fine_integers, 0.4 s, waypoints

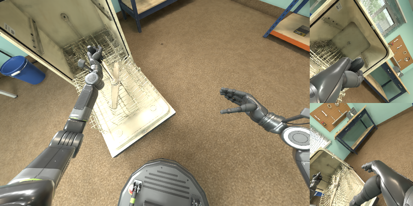R 561 -191 375, 10 97 -24, 98 -14 -15, 96, tips 15 -12 123, 21 106 124, 4 106 125, -13 107 122, -28 104 102. L 795 455 423, 94 -35 5, -34 -94 -6, 0, tips 20 -62 110, 20 -40 67, 6 -39 67, -12 -37 60, -21 -30 64. Camera 329 19 800, 38 17 -91, 18 -98 -11
56127,-19082,37475,-15452,-11843,-10558,9600,1503,-1199,12308,2109,10568,12423,399,10622,12529,-1251,10673,12161,-2812,10440,10220,79466,45527,42344,19910,-4205,21104,0,1958,-6192,10996,2036,-4049,6706,595,-3853,6661,-1205,-3729,5989,-2057,-2989,6446

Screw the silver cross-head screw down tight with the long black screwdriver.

56113,-19113,37529,-15439,-11834,-10561,9600,1493,-1193,12310,2112,10562,12425,393,10616,12531,-1256,10666,12164,-2815,10434,10224,79440,45561,42343,19838,-4143,21187,0,2929,-8020,9490,1820,-4140,6011,584,-4052,6158,-911,-3926,5701,-1966,-2976,6367
